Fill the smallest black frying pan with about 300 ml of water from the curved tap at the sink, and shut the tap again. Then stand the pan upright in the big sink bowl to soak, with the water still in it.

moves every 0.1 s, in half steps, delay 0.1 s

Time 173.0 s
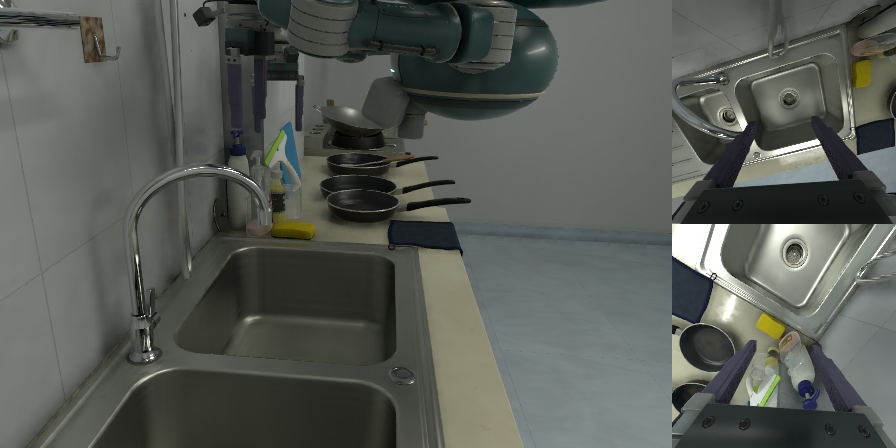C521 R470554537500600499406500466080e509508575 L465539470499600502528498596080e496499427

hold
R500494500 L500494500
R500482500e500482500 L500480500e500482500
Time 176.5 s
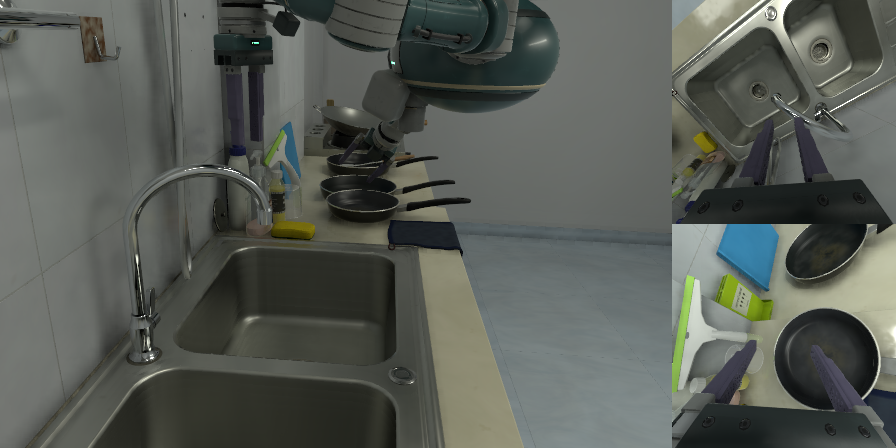C521 R516590592455568559585552505080e546517602 L469542440501600499454499411030e509496406

R552502502530444485500e558502508 L504504470500416500500
R551502496529444486500e554498506 L504506470500416500500
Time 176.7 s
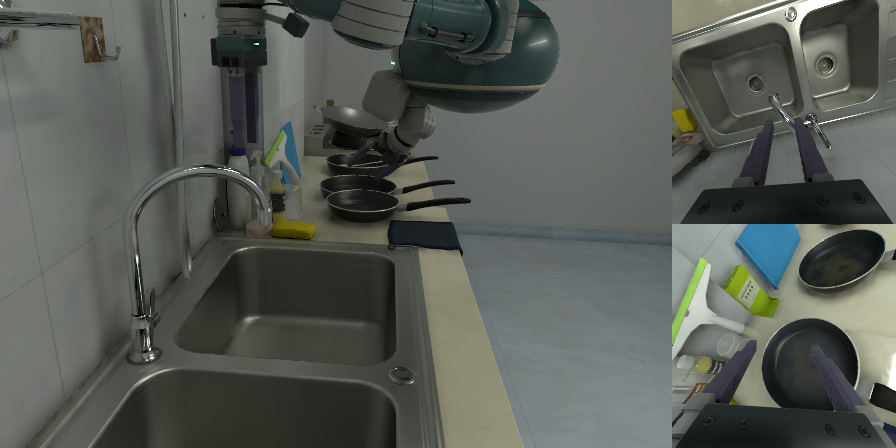C521 R523590593445563555584544533080e555518603 L469542436501600500489500401030e512496404

R551504492526446485500e551494505 L502506471500416500500
R553506488526446485500e546492503 L502504471500416500500
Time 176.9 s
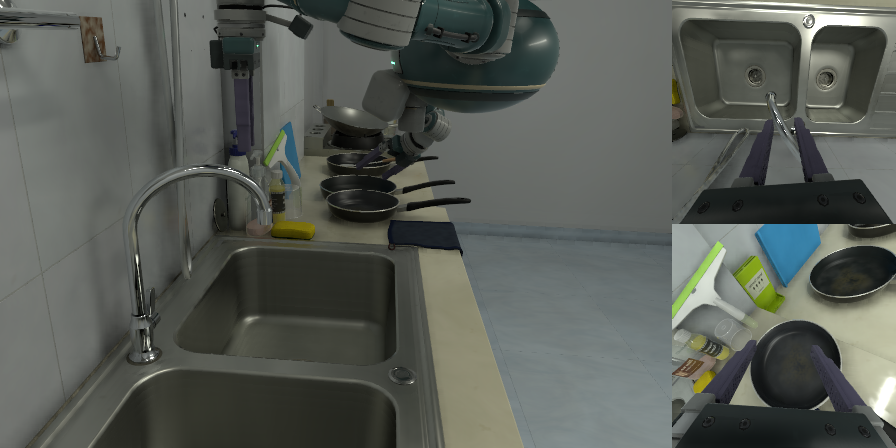C521 R527590592440561551579538548080e558518604 L470542434501600500511500401030e513496403

R555510484523446484500e540492502 L501504469500414500500
R559514482520448484500 L503504468498414501500
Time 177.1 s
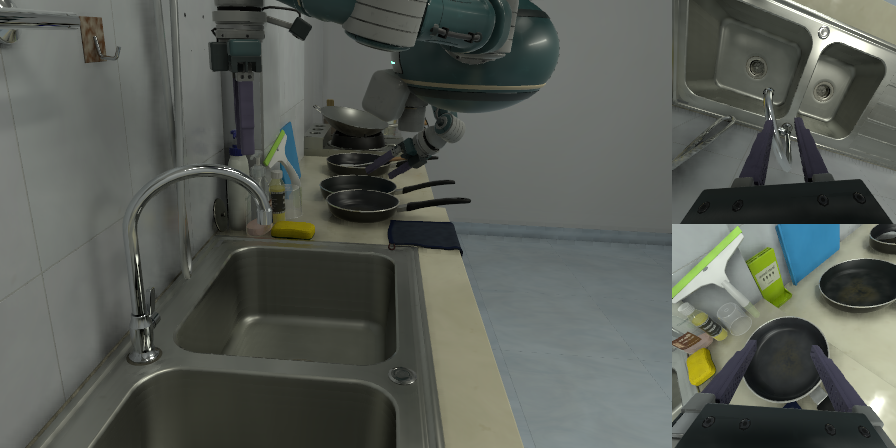C521 R533591591434560545571528565080e563517604 L470543431501600500539500408030e514496402

R562518483516450484500 L502504471498416501500
R565520485515450482500 L502504471498416501500
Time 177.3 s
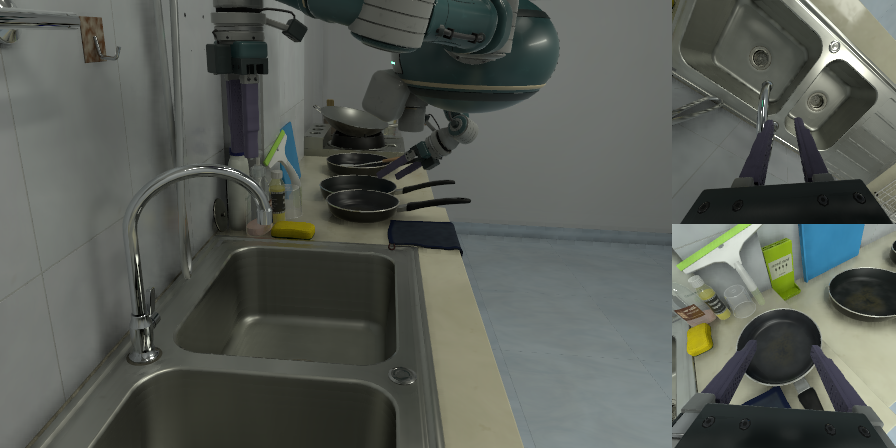C521 R540593589430562535556518581080e567517604 L470543427501600500570500429030e516497400

R571522487514452480500 L502504471500416500500
R575524489513454479500e521494500 L502504471500418500500
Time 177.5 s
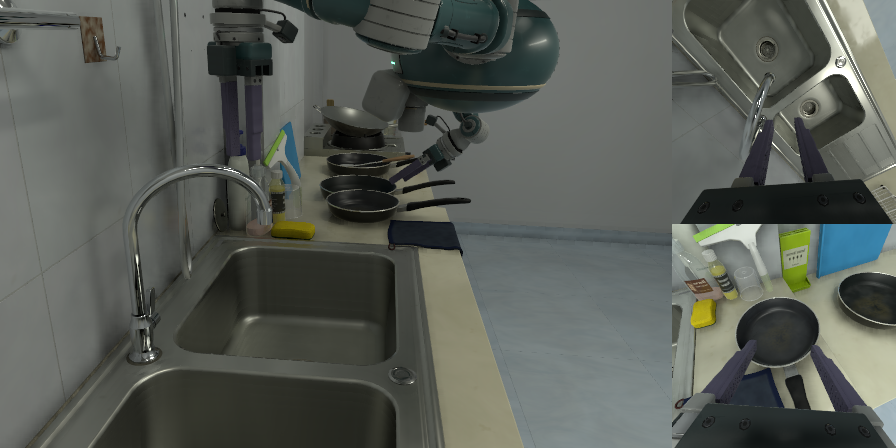C521 R547595588429565526542510590080e568516604 L470544424501600500588500452030e518497399

R570522489510460481500e521492500 L501502474500428500500
R561516494509468483500 L501502478500442500500
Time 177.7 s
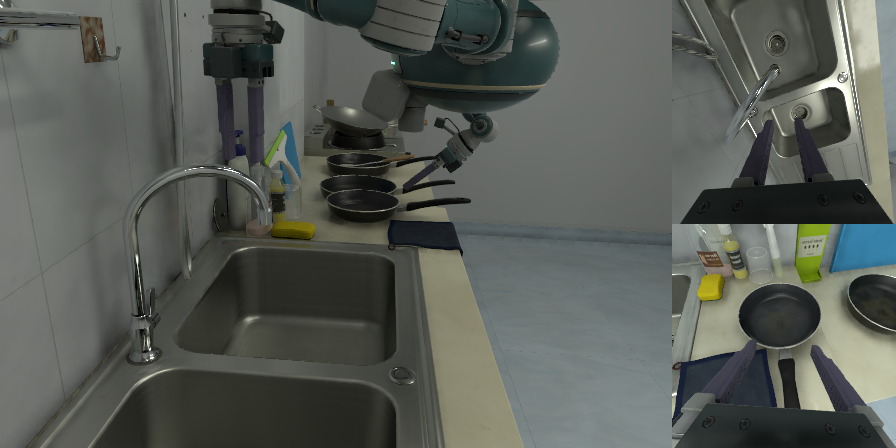C521 R553597587430568519531505595080e569516604 L470544422501600500596500471030e518497398

R542510497505478488500 L501502486498460501500
R529508497502486492500 L501502490498474501500
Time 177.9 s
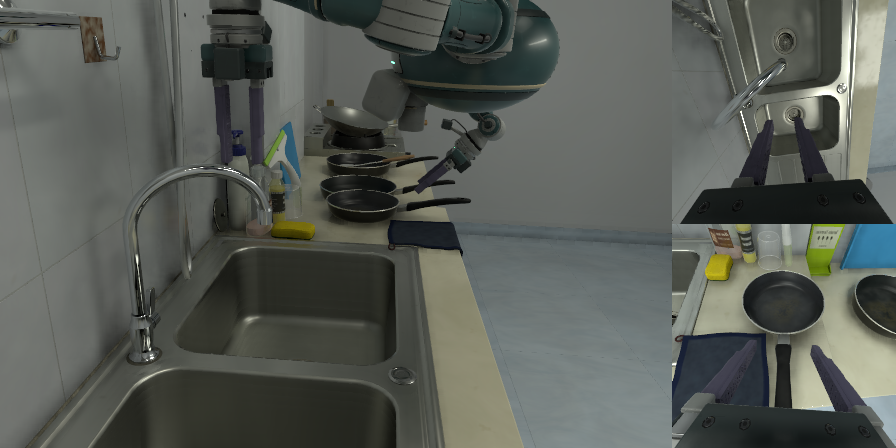C521 R559598586431571514521501598080e571516604 L470544420501600500599499489030e519497398

R513504499501492495500 L501502497500486500500
hold
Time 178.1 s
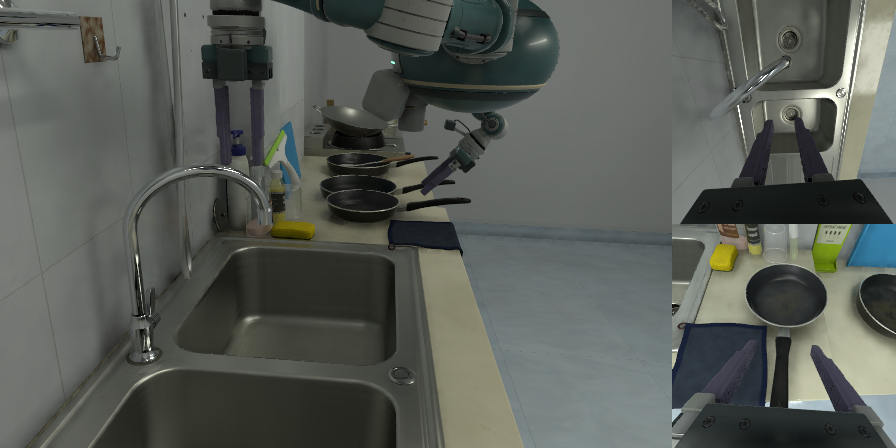C521 R561599586433573512517500598080e571516604 L471545419500600500600500497030e520497397

L500500500
hold
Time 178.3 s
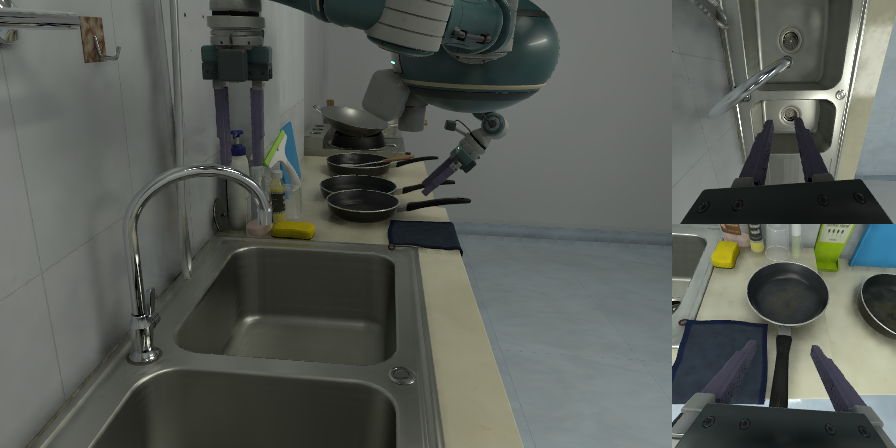C521 R561599586433574511516500599080e571515604 L471545419501600500600499498030e520497397

hold
R497512502500500500496
R492526502500500500488
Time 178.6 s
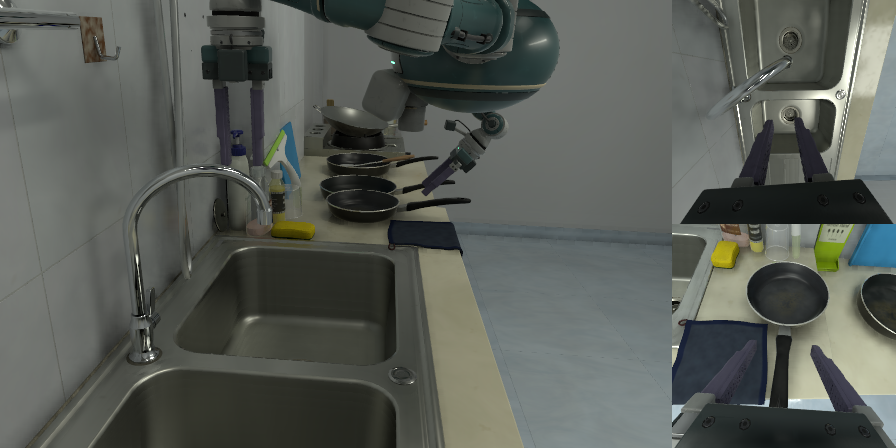C521 R561600586433574511516500599080e571516604 L471545419500600500600500498030e520497397

R488542503
R484550505500500500479
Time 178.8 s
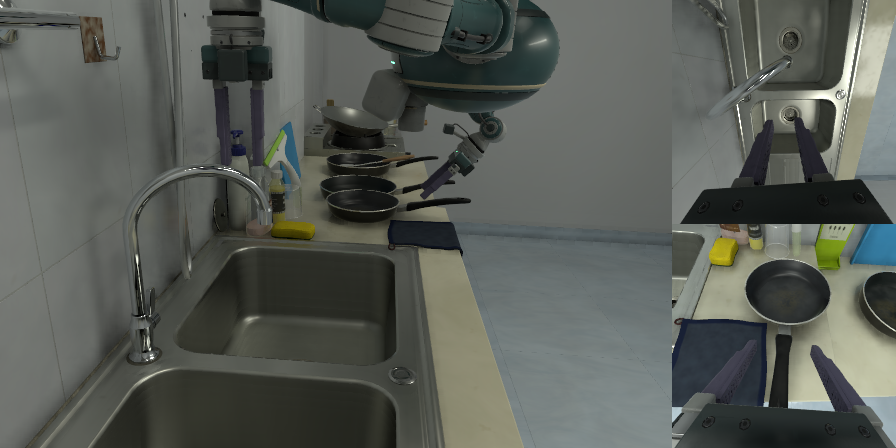C521 R560603586433573511516500599075e571517603 L471545419500600500600500498030e520497397

R483554503
R483554503500500500491
